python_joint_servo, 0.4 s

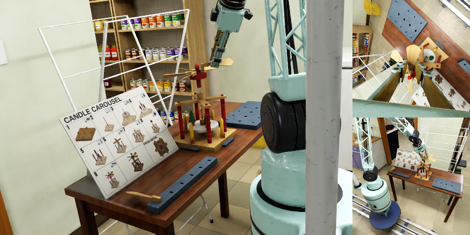R joints 65 6 129 40 20 59, 368 -550 345, 40 -34 -85, -26 85 -46, 29. Torso joints 25. Base. Camera -14 801 579, 37 -87 -31, -93 -36 -11
arm.servo_j([1.139, 0.111, 2.245, 0.705, 0.357, 1.025])
arm.gripper.move(0.029)
torso.move(0.025)
base.move(0.000, 0.000, 0.000)

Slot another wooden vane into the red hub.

arm.servo_j([1.143, 0.123, 2.257, 0.757, 0.345, 0.961])
arm.gripper.move(0.000)
